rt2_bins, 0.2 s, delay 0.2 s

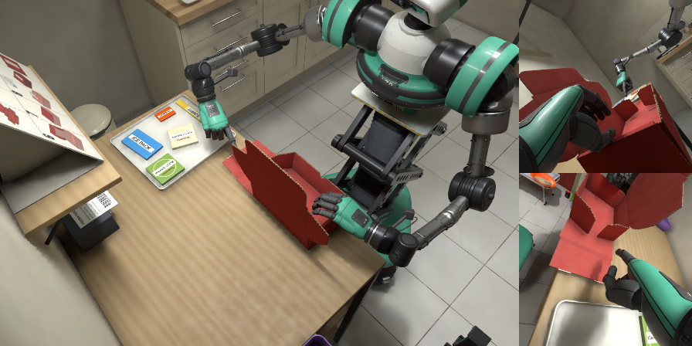R 489 -324 879, -2 -2 -100, 34 94 -2, 0, tips 31 83 87, 27 144 97, 5 40 64, -10 38 58, -21 38 54. L 486 91 921, 10 -75 -65, -7 65 -76, 22, tips 15 -30 124, 21 -67 125, 4 -67 125, -12 -67 121, -27 -70 109. Base. Camera 965 363 1785, -41 -44 -80, -71 70 -3

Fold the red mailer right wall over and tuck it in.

0 128 128 128 128 128 128 255 128 128 128 128 128 128 128 128 128 128 128 128 128 128 128 130 122 135 140 128 127 0 128 136 125 128 119 128 128 119 128 128 120 128 128 121 128 128 128 128
